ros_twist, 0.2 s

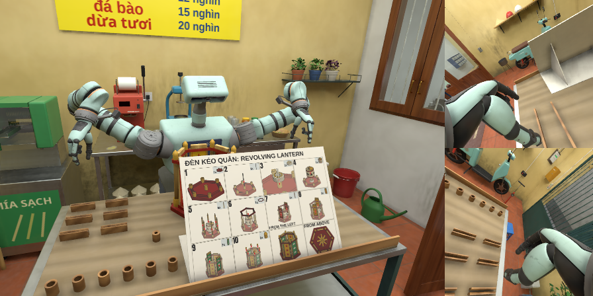R 355 -457 203, -1 0 -100, 81 -58 0, 20, tips 12 17 104, 13 62 105, 6 36 62. L 434 293 228, 10 -25 -96, -98 -19 -5, 48, tips 12 2 104, 13 -81 106, 6 -36 63. Base. Camera 1194 -363 510, -87 38 -33, 39 92 3

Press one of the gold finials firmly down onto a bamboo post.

finished: true
